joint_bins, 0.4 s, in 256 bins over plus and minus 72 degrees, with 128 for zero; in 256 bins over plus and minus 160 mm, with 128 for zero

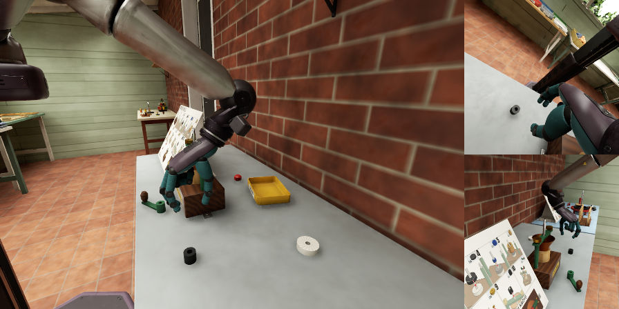R joints 72 87 41 53 124 -91 -3, 304 -449 119, 0 -1 -100, -88 48 -1, 45, tips 15 17 124, 24 77 126, 6 76 125, -10 40 66, -21 39 59. Torso joints 918. Base. Camera 93 -791 348, 67 68 -31, 71 -71 -2

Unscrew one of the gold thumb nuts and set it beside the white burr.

143 123 141 136 157 138 192 119 128 128 128 128 128 128 128 128 128 128 128 128 128 128 128 128 128 128 128
